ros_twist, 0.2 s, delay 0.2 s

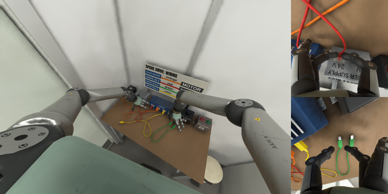R 567 -46 60, -3 2 -100, -52 -86 0, 25, tips 0 -22 145, 23 100 132, 0 20 147, -23 103 129. L 659 271 40, 45 -21 -87, 19 97 -14, 6, tips 0 14 129, 23 -77 145, 0 -10 131, -23 -77 145. Base. Camera 130 29 815, 61 23 -76, 35 -94 0

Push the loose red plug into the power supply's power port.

right_twist: {linear: {x: -0.002, y: 0.000, z: -0.061}, angular: {x: 0.00, y: 0.00, z: 0.00}}
right_gripper: {position: 0.019}
right_thumb: {thumb_x: 0.000, thumb_y: 0.003, thumb_z: 0.006}
right_index: {index_x: 0.000, index_y: 0.005, index_z: -0.007}
right_middle: {middle_x: 0.000, middle_y: 0.012, middle_z: 0.012}
right_ring: {ring_x: 0.000, ring_y: 0.011, ring_z: -0.011}
left_twist: {linear: {x: -0.005, y: 0.005, z: 0.010}, angular: {x: 0.00, y: 0.00, z: 0.00}}
left_gripper: {position: 0.009}
left_thumb: {thumb_x: 0.000, thumb_y: 0.006, thumb_z: 0.001}
left_index: {index_x: 0.000, index_y: 0.000, index_z: 0.000}
left_middle: {middle_x: 0.000, middle_y: 0.000, middle_z: 0.000}
left_ring: {ring_x: 0.000, ring_y: 0.000, ring_z: 0.000}
cmd_vel: {linear: {x: 0.000, y: 0.000}, angular: {z: 0.00}}
